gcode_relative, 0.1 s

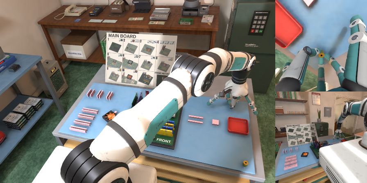R 697 -354 31, 0 0 -100, 100 -9 0, 15, tips 0 -14 147, 105 -34 136, 9 13 147, -9 12 146, -103 -34 137. Base. Camera -115 -197 792, 70 28 -65, 29 -95 -10

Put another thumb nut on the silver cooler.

G91 G1 X-0.9 Y3.3 Z8.8 A0.0 B0.0 C0.0 S0.5
M100 (index) -0.9 0.6 1.6
